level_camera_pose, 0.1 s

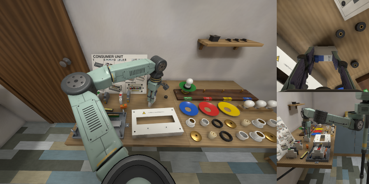R 99 455 447, 0 100 0, 59 0 81, 44. Base. Head 0 42. Camera 518, 0 67 74, 100 0 0
R525614362500600500559500581044 B500500500 E500500

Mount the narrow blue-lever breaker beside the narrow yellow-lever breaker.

R525610362500600500558500581035
